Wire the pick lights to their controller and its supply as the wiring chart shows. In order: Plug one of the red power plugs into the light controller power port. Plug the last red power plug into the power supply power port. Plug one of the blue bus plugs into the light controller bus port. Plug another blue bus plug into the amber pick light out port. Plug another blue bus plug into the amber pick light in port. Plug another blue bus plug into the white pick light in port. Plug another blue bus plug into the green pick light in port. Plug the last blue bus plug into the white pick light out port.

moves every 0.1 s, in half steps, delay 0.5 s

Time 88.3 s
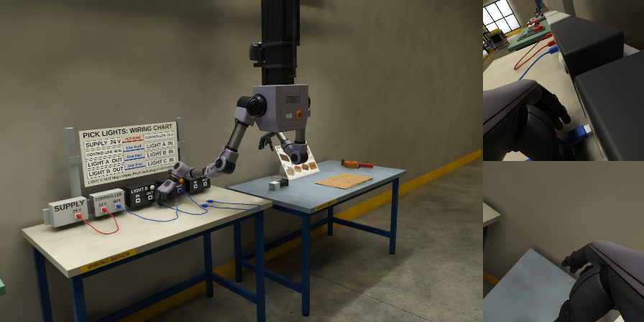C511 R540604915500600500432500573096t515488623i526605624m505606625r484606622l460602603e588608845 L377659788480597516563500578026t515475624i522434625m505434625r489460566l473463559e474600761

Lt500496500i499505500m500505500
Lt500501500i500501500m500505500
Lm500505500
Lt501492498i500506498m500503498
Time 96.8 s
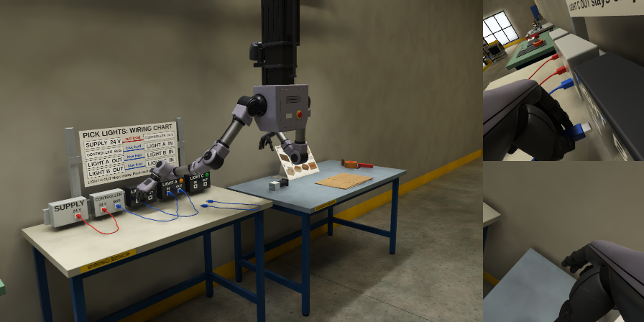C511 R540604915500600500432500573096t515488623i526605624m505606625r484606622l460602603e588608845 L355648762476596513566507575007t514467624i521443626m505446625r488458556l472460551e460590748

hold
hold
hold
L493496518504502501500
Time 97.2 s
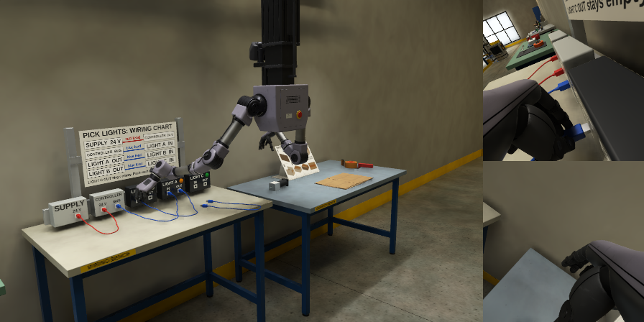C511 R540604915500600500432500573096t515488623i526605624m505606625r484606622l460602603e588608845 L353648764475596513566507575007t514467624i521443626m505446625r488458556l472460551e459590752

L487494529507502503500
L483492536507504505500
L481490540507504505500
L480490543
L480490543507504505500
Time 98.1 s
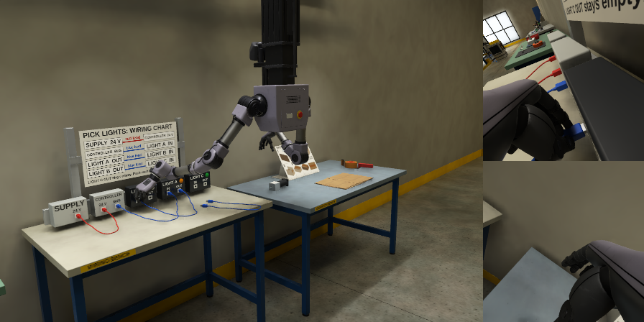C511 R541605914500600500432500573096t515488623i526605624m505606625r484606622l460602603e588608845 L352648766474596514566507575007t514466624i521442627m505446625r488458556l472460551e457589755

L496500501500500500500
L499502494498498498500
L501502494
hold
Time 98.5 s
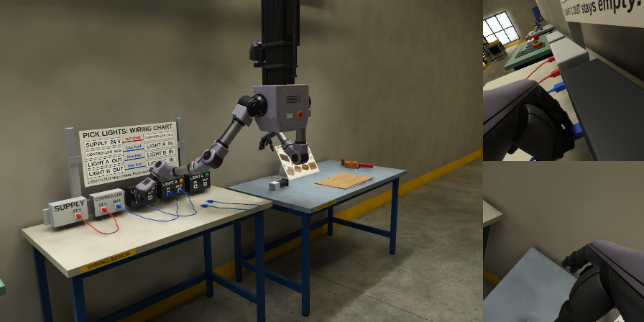C511 R541605913500600499432500573096t515488623i526605624m505606625r484606622l460602603e588608845 L352648766474596514566507575007t514466624i521442627m505445625r488458556l472460551e457589755

hold
L500502498t506462482i498525489m500520489r500499499l500499500
L498502498t504472488i499516493m500512493r500500502l500500502
Lt502493497i500499498m500496498r500501505l501502505
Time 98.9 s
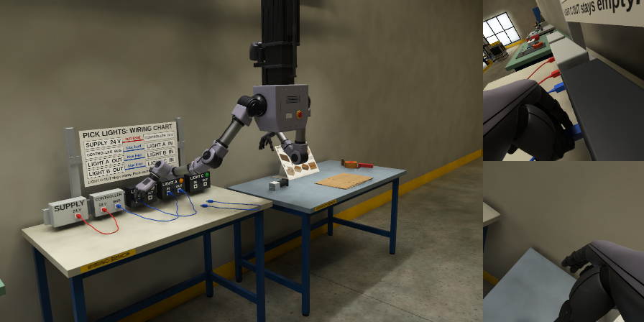C511 R540604915500600500432500573096t515488623i526605624m505606625r484606622l460602603e589608846 L352648766475596512565508576007t514466624i521443626m505446625r488458556l472460551e457589754

L499500496t502508500i501488499m500485500r500504507l500501506
L503488493t502510500i501486499m500483500r500502507l500501505
L508474490t501511501i501488500r500501505l500501504
L524466489502502500500t500506500i500495500m500496500
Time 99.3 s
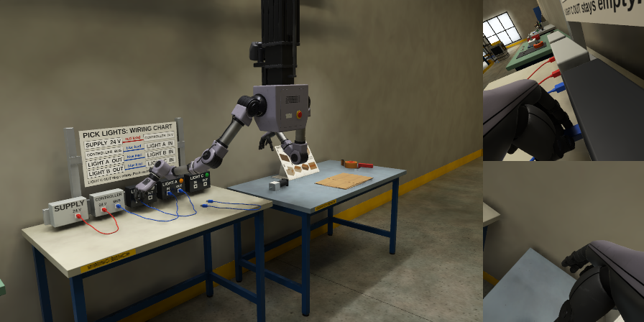C511 R540604915500600500432500573096t515488623i526605624m505606625r484606622l460602603e588608845 L351648766475596512565507576007t514467624i521443626m505446625r488457556l472460551e457589754

L547466489502506498500t500501500
L568478493503508495500i500501500
L579492499507510493500
L575492506506510491500
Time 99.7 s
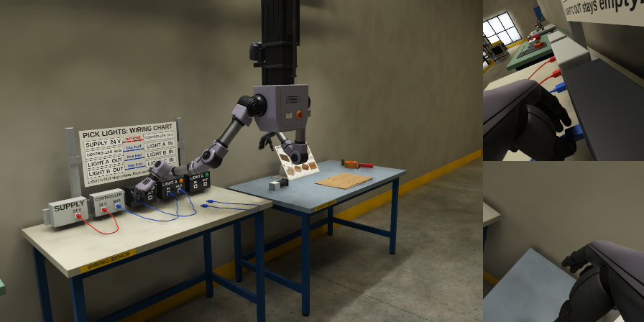C511 R540604915500600500432500573096t515488623i526605624m505606625r484606622l460602603e588608845 L352646764475596512565508576031t515476624i523430625m505429625r489460565l473462558e458589751

L555488510505508493500
L528490509
L509498502502502498500
hold
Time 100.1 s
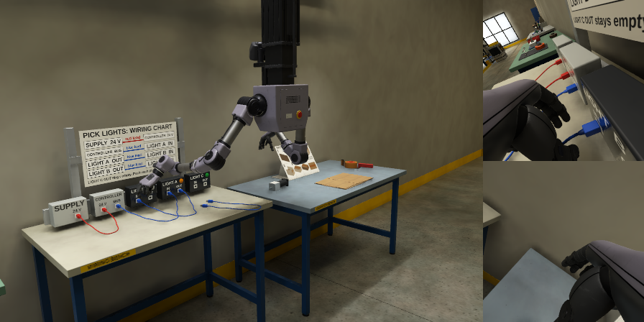C511 R540604915500600500432500573096t515488623i526605624m505606625r484606622l460602603e589608846 L363641763477596514568505573033t515477624i523429625m505429625r489460566l473463559e465588734

L500500500
hold
B500491500
B501476500
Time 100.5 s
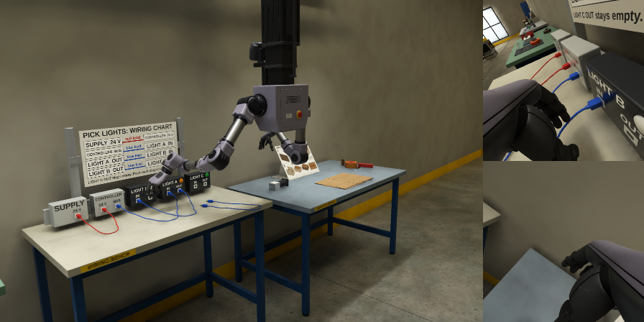C511 R540604915500600500432500573096t515488623i526605624m505606625r484606622l460602603e589608846 L373639764481597518571501570033t515477624i523429625m505429625r489460566l473463559e468585726

B502460500
B502452499
B502451499
B501461500
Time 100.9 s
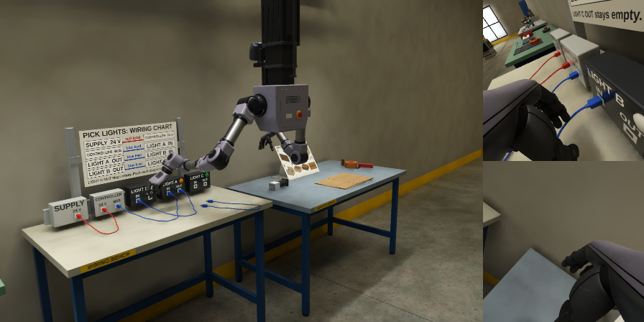C511 R540604915500600500432500573096t515488623i526605624m505606625r484606622l460602603e589608846 L373639764482597518572500570033t515477624i523429625m505429625r489460566l473463559e469585727

B501476500
hold
hold
hold
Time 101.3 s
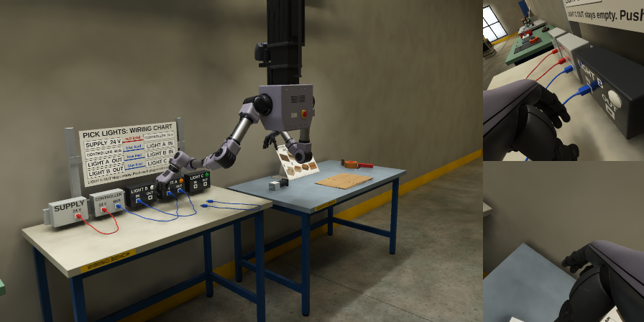C511 R553604927500600500432500573096t515488623i526605624m505606625r484606622l460602603e603608860 L385639777482597518572500570033t515477624i523429625m505429625r489460566l473463559e482585741

hold
hold
hold
hold
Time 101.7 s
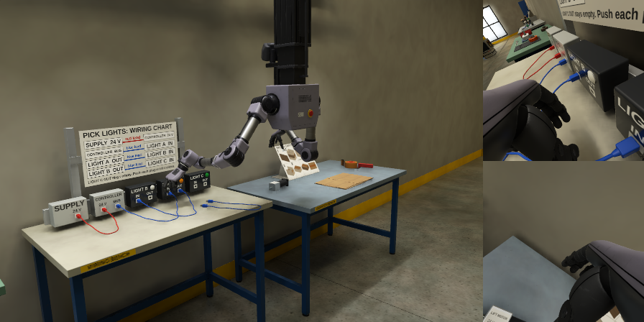C511 R559604934500600500432500573096t515488623i526605624m505606625r484606622l460602603e607608864 L392639784482597518572500570033t515477624i523429625m505429625r489460566l473463559e486585745

hold
L527500505500494500500
L557502509500488500500
L584504512500482500500
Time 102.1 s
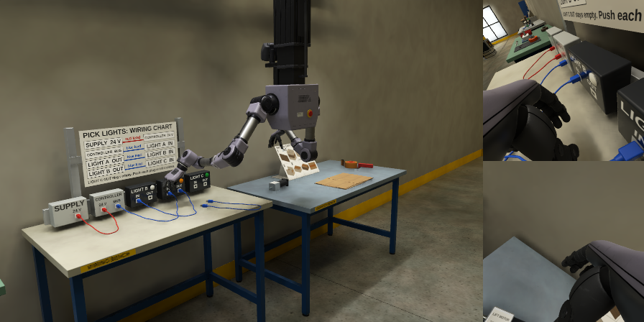C511 R559604933500600500432500573096t515488623i526605624m505606625r484606622l460602603e607608864 L391639783482597518572500570033t515477624i523429625m505429625r489460566l473463559e486585745

L597504515500478500500
L605504516500476498500
L607504517500476498500
L607504517500478500500
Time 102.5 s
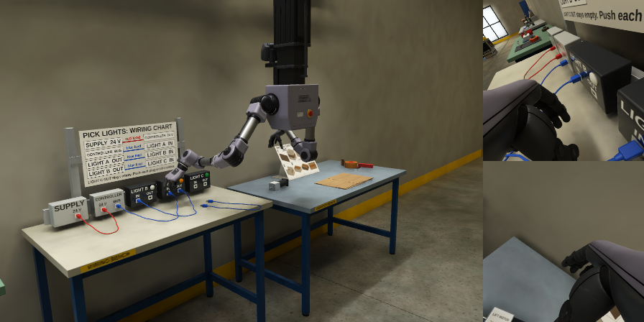C511 R558604933500600500432500573096t515488623i526605624m505606625r484606622l460602603e607608864 L395639784481597518570500572033t515477624i523429625m505429625r489460566l473463559e489586744

L607504517502478500500
L607504515502476498500
L605508516500476498500
L598522521500476498500
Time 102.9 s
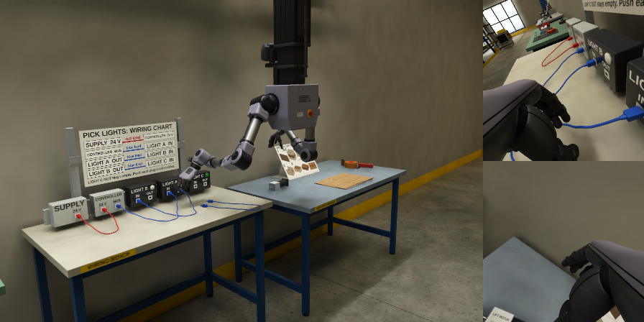C511 R559604933500600500432500573096t515488623i526605624m505606625r484606622l460602603e607608864 L416639786479597514557501582033t515477624i523429625m505429625r489460566l473463559e503593745

L586538524500478498500
L557552521500484500500
L530554517500490500500
L510532508
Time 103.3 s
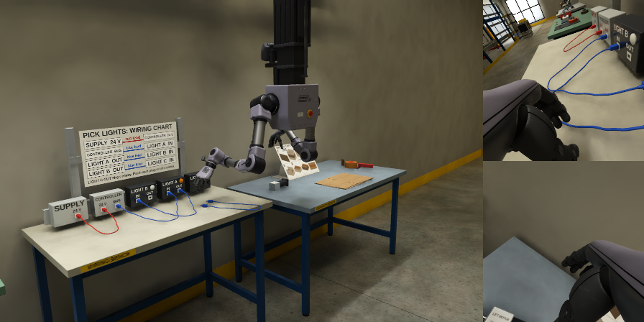C511 R559604933500600500432500573096t515488623i526605624m505606625r484606622l460602603e607608864 L439640789476596511542500591033t515477624i523429625m505429625r489460566l473463559e524601753

L503510504
hold
L500500500
L496502503
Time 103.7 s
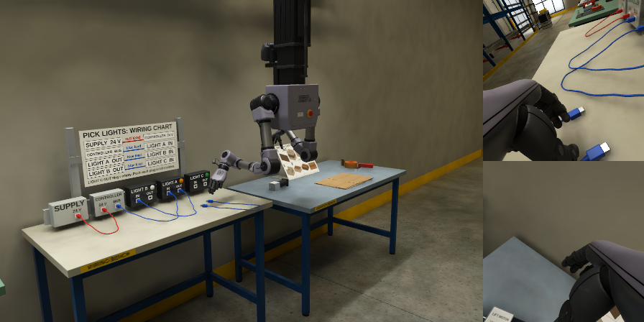C511 R559604933500600500432500573096t515488623i526605624m505606625r484606622l460602603e607608864 L455649794475597508529500596033t515477624i523429625m505429625r489460566l473463559e539604765

L486516511
L477530519t500499500i500501500m500501500
L478534521t500496500i500504500m500504500
L485532515m500504500
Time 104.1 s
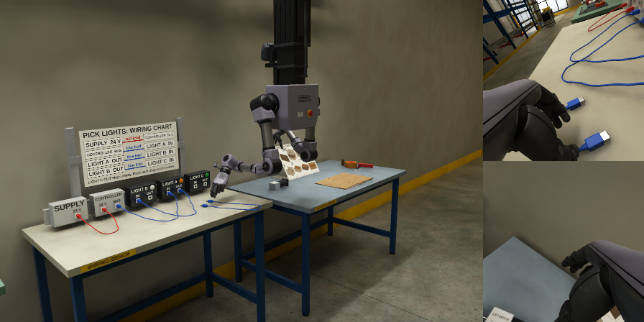C511 R559604933500600500432500573096t515488623i526605624m505606625r484606622l460602603e607608864 L455651795475597507528500596033t515477624i523429625m505429625r489460566l473463559e539604766

L493528505t500496500i500504500m500504500
L498522500t500497500i500504500m500504500
L500512500t499497500i500504500m500504500
L500504500t499497500i500504500m500504500
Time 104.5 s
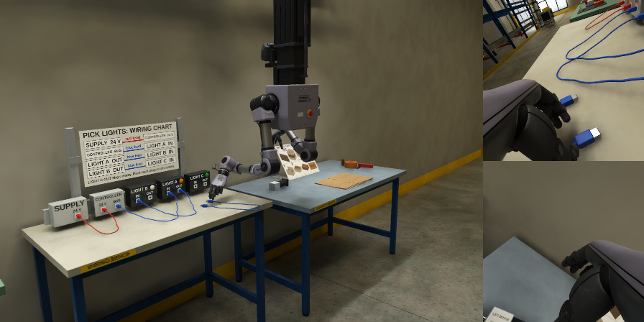C511 R559604933500600500432500573096t515488623i526605624m505606625r484606622l460602603e607608864 L452657798475597507528500596030t515476624i522431625m505431625r489460566l473463559e536606770

Lt500496500i500505500m500504500
Li500505500m500504500
Lt500496500i500505500m500504500
Lt500501500i500500499m500504501
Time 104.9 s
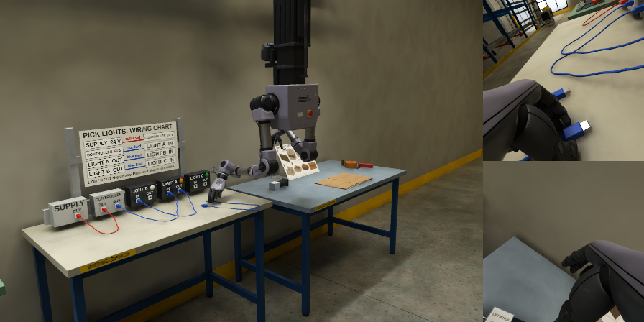C511 R559604933500600500432500573096t515488623i526605624m505606625r484606622l460602603e607608864 L451661799475597507528500596020t515471624i522436625m505436625r489460566l473463559e535606771

Li500499500m500504501
Lm500502501
Lt501484496i499508498m500505497r500499499l500500499
Lt503470489i499516494m500511493r500500497l500500498
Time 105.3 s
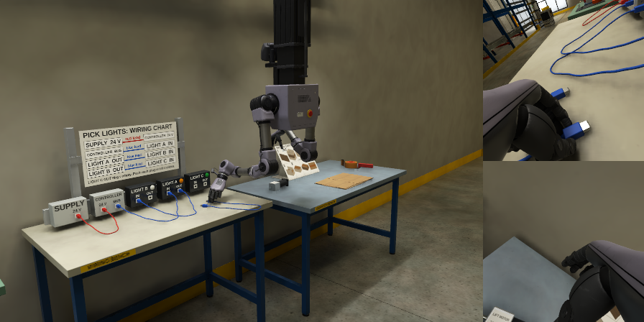C511 R559604933500600500432500573096t515488623i526605624m505606625r484606622l460602603e607608864 L451661799475597507528500596013t515469624i522440626m505441625r489460566l473463559e535606771

Lt505462481i498520491m500516490l500500497
L502500500t505464482m500517490r500500497
L505488495t505464482i498520492r500500497l500500498
L505472497t504471487i499517493m500513493r500500497l500500498
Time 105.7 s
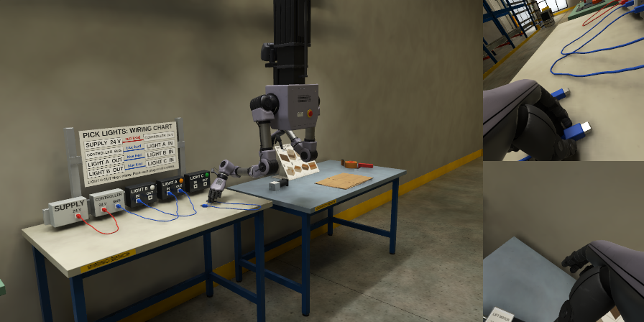C511 R559604933500600500432500573096t515488623i526605624m505606625r484606622l460602603e607608864 L451661798475597507528500596011t515468624i522441625m505444625r489460566l473463559e535606771

L490464520498510500500t504474489i499516494m500512494r500500497l500500498
L472466553496522501500r500499497l500500498
L458472576496530503500t504473489r500499497l500499498
L451480583496532503500
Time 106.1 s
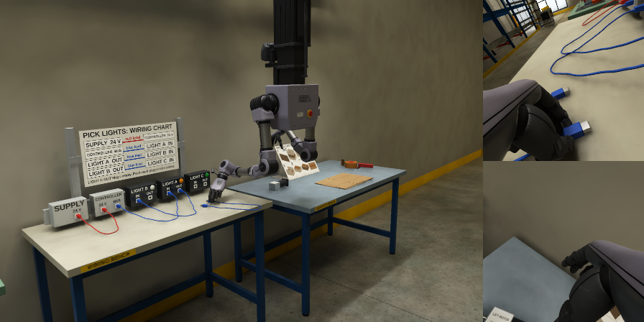C511 R559604933500600500432500573096t515488623i526605624m505606625r484606622l460602603e607608864 L451660798475597507528500596008t514465624i522441625m505444624r489460562l473463556e535606770

L448482586496534503500t504471488i499518494m500514494r500499498l500499498
L449482583497532505500t505468485i498519492m500515492
L455484572497528505500t505464482i498522491m500518490r500498499l500499499
L468488553498522502500t506462481i498523490m500519490l500499499
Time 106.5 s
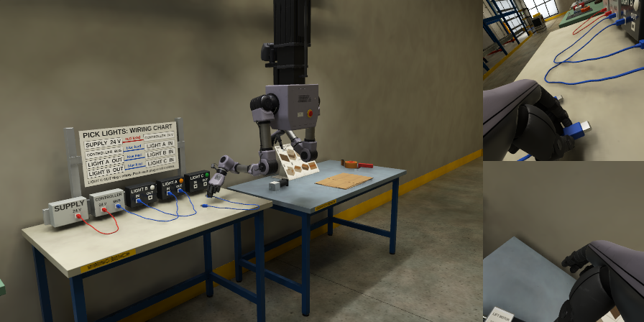C511 R559604933500600500432500573096t515488623i526605624m505606625r484606622l460602603e607608864 L446653808476597509541502591008t514465624i522441626m505444625r488459558l473462553e533607777

L483494530l500499499
L496498511500504500500t506465483i498521491m500517491l500499499
L500500500t504472488i499518493m500514493
hold
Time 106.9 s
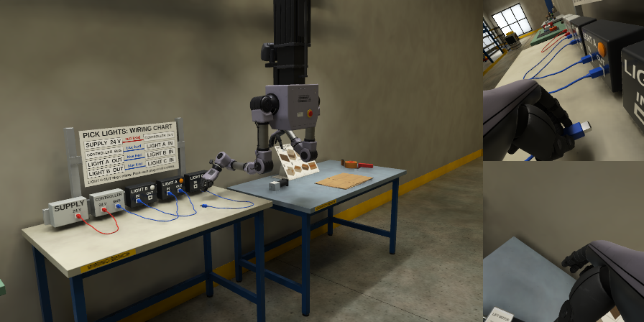C511 R559604933500600500432500573096t515488623i526605624m505606625r484606622l460602603e607608864 L436649826476596511561506579008t514465624i521441626m505444625r488458556l473461552e527608789

hold
hold
L492500510499498504500
L481500518497496507500
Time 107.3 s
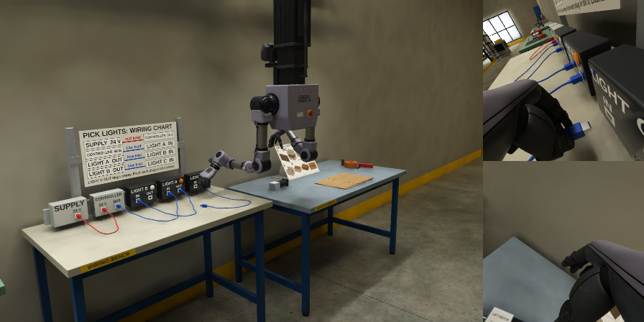C511 R559604933500600500432500573096t515488623i526605624m505606625r484606622l460602603e607608864 L434649830476596512566506575008t514465624i521441626m505444625r488457556l472460550e526607792

L478500523
L480498520
L483500516
L485500515
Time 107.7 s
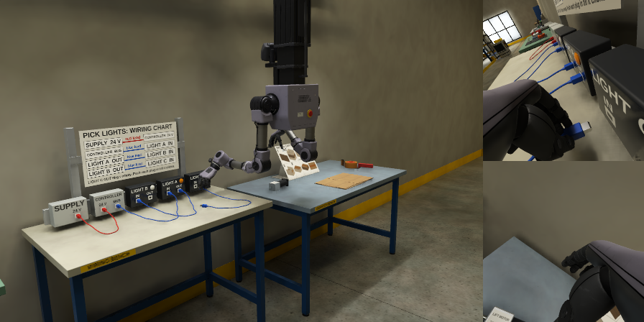C511 R559604933500600500432500573096t515488623i526605624m505606625r484606622l460602603e607608864 L433649830475596512565508576008t514465624i521441626m505444626r488457556l472460550e525607793

L488498513
L490496512500502502500
L489494516503502504500t505470487i498519493m500515492
L484492522505502503500t505466485i498521492m500517491
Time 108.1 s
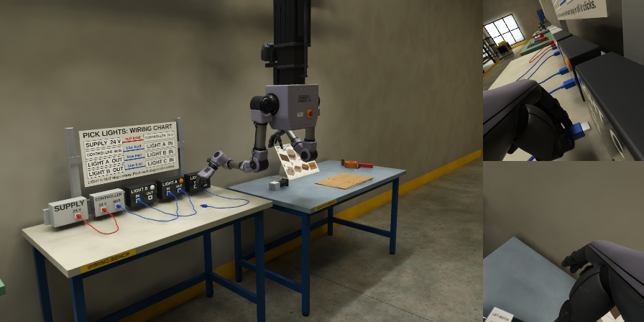C511 R559604933500600500432500573096t515488623i526605624m505606625r484606622l460602603e607608864 L428649834473596511564509576008t514465624i521441626m505444626r488457556l472460550e521607797

L482490524505502503500t506463481i498523490m500519489
L481488528507502503500t506461480i498524489
L483490526m500520488
L485488525
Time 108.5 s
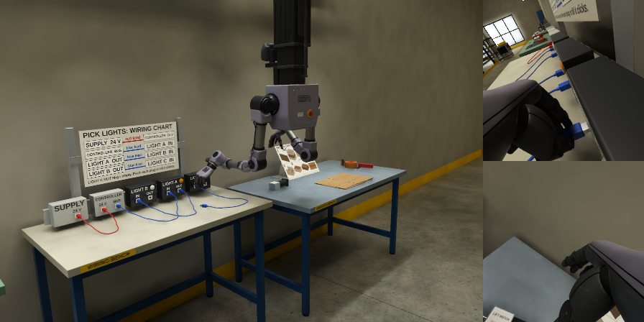C511 R559604933500600500432500573096t515488623i526605624m505606625r484606622l460602603e607608864 L427648837473596511564510576008t514465624i521441626m505444626r488457556l472460550e519606799

L485488525505504505500
L484490524
L489494516505502503500
L493498507500500502500
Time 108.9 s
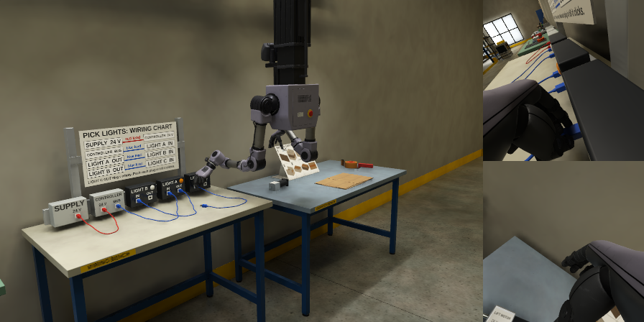C511 R559605932500600500432500573096t515488623i526605624m505606625r484606622l460602603e607608864 L426648838473596512564509576007t513464624i521441627m505443626r488457556l472460550e518606801

L498502500498500500500
L501504496498500498500
L503504495
hold
